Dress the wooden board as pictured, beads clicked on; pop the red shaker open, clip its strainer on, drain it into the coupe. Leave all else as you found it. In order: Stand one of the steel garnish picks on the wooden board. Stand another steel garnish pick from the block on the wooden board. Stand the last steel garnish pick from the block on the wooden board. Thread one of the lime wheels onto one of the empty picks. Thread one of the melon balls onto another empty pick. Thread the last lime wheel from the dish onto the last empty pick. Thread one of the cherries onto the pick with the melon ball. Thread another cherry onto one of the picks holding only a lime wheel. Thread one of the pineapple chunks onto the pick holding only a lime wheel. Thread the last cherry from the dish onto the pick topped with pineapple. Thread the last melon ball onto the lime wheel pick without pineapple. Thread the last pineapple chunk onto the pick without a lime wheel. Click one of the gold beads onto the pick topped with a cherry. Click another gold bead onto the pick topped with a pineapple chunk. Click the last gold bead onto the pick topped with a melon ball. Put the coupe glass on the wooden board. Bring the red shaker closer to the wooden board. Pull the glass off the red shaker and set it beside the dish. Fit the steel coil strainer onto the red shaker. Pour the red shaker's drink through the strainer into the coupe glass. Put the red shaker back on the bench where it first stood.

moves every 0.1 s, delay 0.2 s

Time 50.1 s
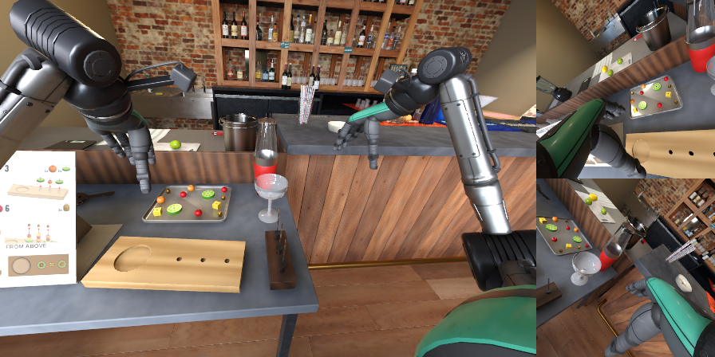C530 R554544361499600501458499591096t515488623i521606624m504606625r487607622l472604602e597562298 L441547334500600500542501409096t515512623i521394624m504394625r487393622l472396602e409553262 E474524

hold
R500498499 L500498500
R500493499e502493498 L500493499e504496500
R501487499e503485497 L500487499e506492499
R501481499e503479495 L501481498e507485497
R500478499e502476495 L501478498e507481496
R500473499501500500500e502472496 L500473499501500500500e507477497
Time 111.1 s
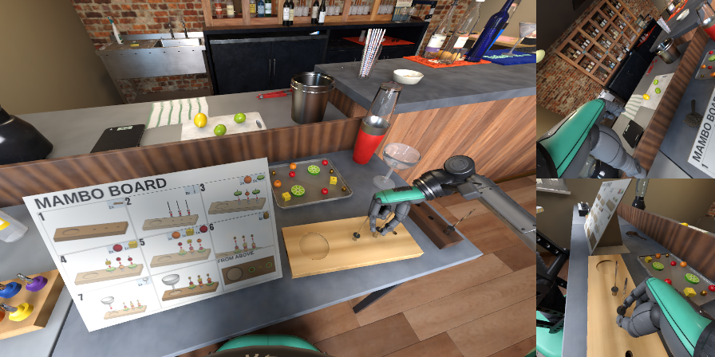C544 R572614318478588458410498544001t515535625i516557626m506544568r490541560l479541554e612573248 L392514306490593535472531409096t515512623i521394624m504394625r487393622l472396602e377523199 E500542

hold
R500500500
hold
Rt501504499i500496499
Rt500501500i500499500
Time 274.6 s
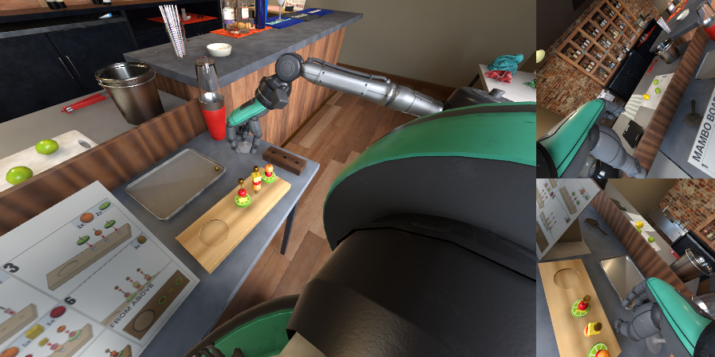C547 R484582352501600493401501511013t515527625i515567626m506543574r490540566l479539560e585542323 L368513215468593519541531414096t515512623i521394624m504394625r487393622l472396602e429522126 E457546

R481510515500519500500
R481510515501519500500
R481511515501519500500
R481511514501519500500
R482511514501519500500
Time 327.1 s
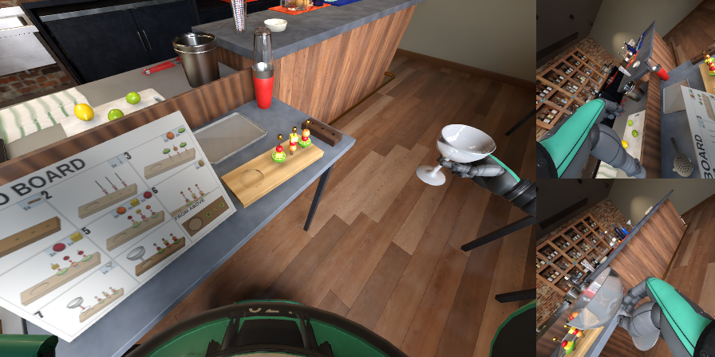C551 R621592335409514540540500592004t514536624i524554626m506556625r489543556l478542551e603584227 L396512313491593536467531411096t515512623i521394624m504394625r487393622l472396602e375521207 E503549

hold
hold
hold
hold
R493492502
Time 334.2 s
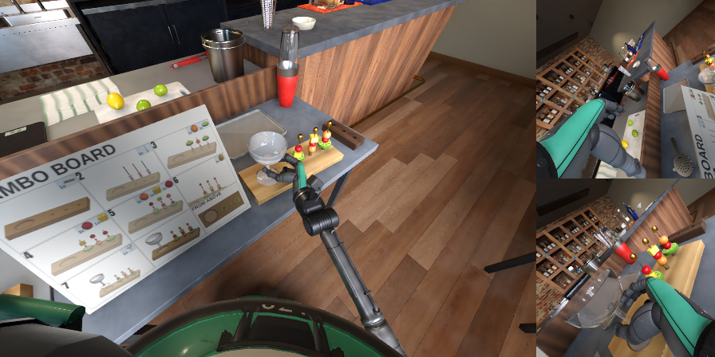C551 R501603347416514553553501585035t515521625i524572626m507572625r490540566l478539560e557605221 L402512319494593536461531413096t515512623i521394624m504394625r487393622l472396602e374520215 E507549

R533486487498505500500
R534478494498507499500
R536474499499508499500
R535479501502504501500
R530488501505499503500
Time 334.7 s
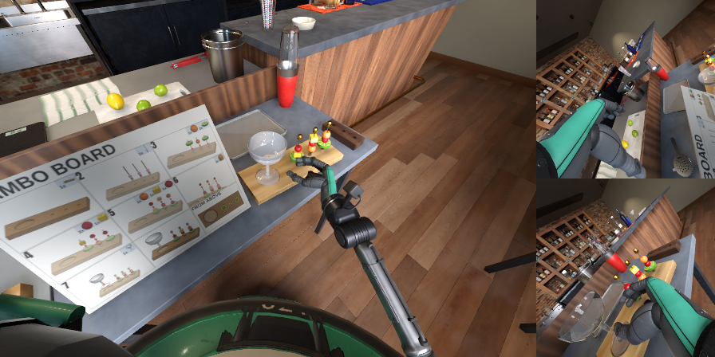C551 R519597339420516558559502581035t515521625i524572626m507572625r490540566l478539560e566602211 L402512319494593536461531413096t515512623i521394624m504394625r487393622l472396602e374520215 E507549

R522499501
R513507501502500501500
R505507500
hold
hold
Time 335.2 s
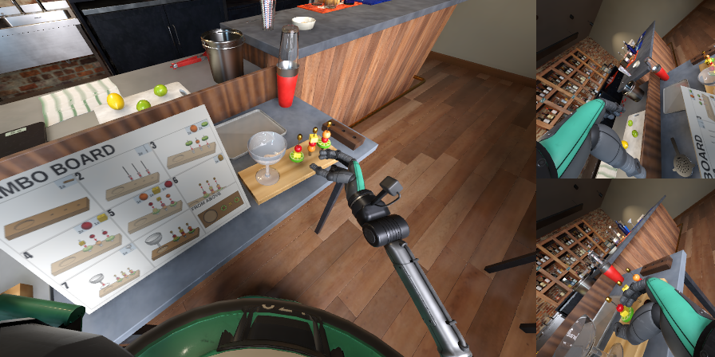C551 R532593339421511560561500579035t515521625i524572626m507572625r490540566l478539560e576599209 L402512319494593536461531413096t515512623i521394624m504394625r487393622l472396602e373520215 E507549

hold
L501499500
R500495500e500496500 L501495500e500497500
R500488500e497491500 L500489499e499491500
R500481500e494485499 L499482499e498484500
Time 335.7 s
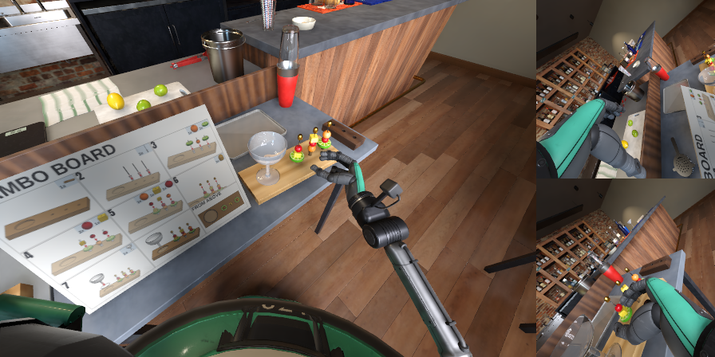C551 R532593339421511561561500579035t515521625i524572626m507572625r490540566l478539560e576599209 L402512319494593536461531413096t515512623i521394624m504394625r487393622l472396602e374520215 E507549

R500476500e492482499 L499477499e498480502
R500475500e492480499 L500475500e498478502
R500477500e494480499 L500476500e498478501
R500480500e495480499 L501478501e499479500
R500481500e496480499 L501480501e499480499
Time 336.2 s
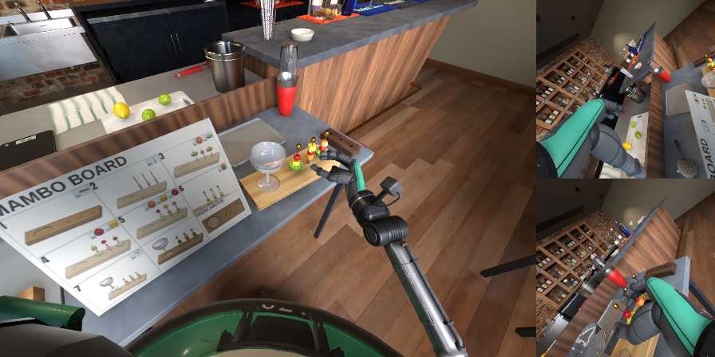C550 R533592341421511561561500579035t515521625i524572626m507572625r490540566l478539560e574601211 L402510321494593536461531413096t515512623i521394624m504394625r487393622l472396602e373521218 E507549

R500481500e496480499 L500481500e499479499
R500481500e496480499 L500481500e500479498
R500480500e496480499 L500481500e499479499
R500481500e496480499 L500481501e500479499
R500481500e495480499 L500480501e500479500
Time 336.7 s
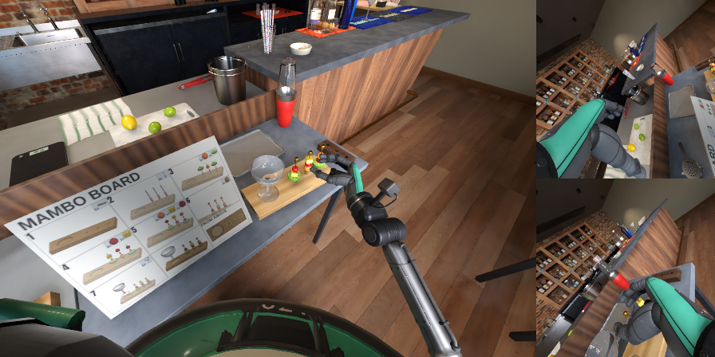C549 R533593343421511561561500579035t515521625i524572626m507572625r490540566l478539560e571601212 L402511323494593536461531413096t515512623i521394624m504394625r487393622l472396602e373520221 E507549

R500482500e495480499 L500481501e500480499
R500485500e496480499 L500485500e501480496
R500492500e497487499 L501492500e501487495
R500498500500499500500e497495499
Re498502500
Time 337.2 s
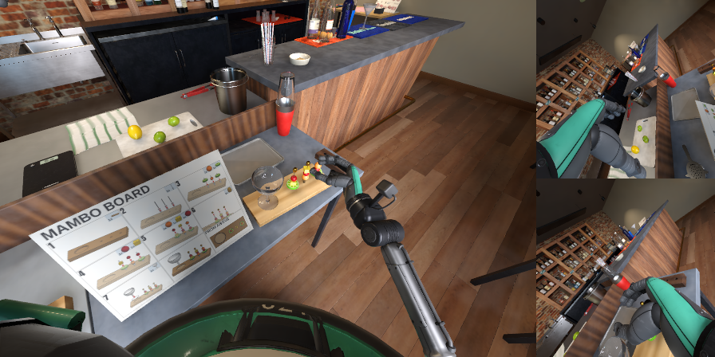C549 R533594344421511561561500579035t515521625i524572626m507572625r490540566l478539560e569602212 L402513324494593536461531413096t515512623i521394624m504394625r487393622l472396602e373521220 E507549

hold
hold
hold
B501499503
B505495510
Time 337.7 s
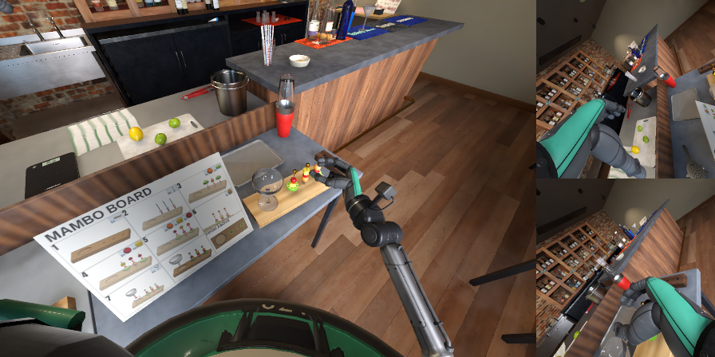C549 R533595344421511560560500580035t515521625i524572626m507572625r490540566l478539560e569603212 L403513324494593536461531413096t515512623i521394624m504394625r487393622l472396602e373522220 E507549

B509490521
L503499502 B514484532
B519480542
B524475551
B528472559
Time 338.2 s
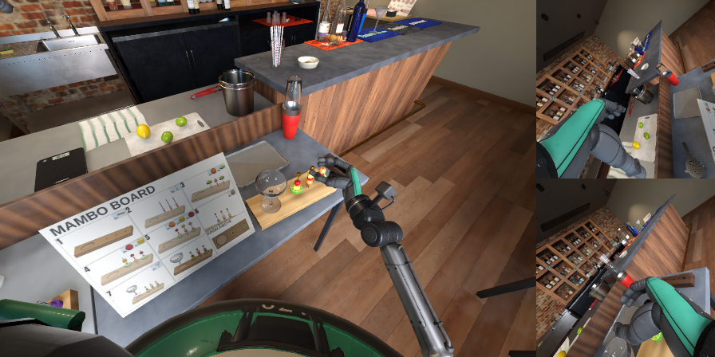C549 R533595344421511560560499580035t515521625i524572626m507572625r490540566l478539560e570603213 L403513324494593536461531413096t515512623i521394624m504394625r487393622l472396602e374522221 E507549

R501500501 B531469567
B534467573
B536465577
B537463579
B538463580
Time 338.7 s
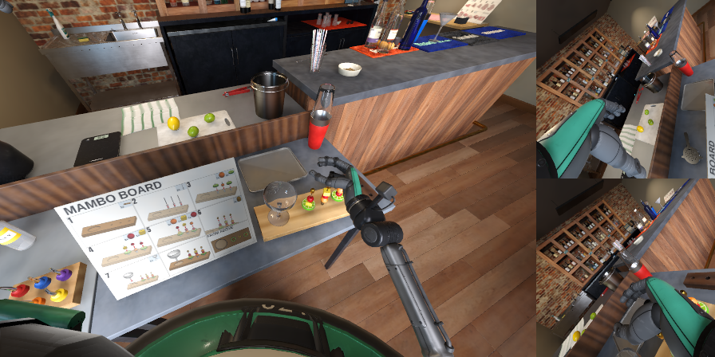C549 R533595344421511560560500580035t515521625i524572626m507572625r490540566l478539560e569603213 L403513324494593536461531413096t515512623i521394624m504394625r487393622l472396602e373522221 E507549

B538463580
B537464579
B535465576
B533467571
B530470565
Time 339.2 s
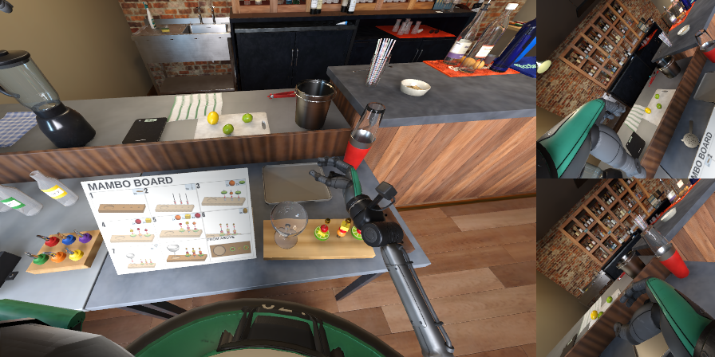C549 R533595344421511560560500580035t515521625i524572626m507572625r490540566l478539560e571603216 L402513324494593536461531413096t515512623i521394624m504394625r487393622l472396602e375522218 E507549

B526473557
B522477548
B518481539
B513486529
B508491519
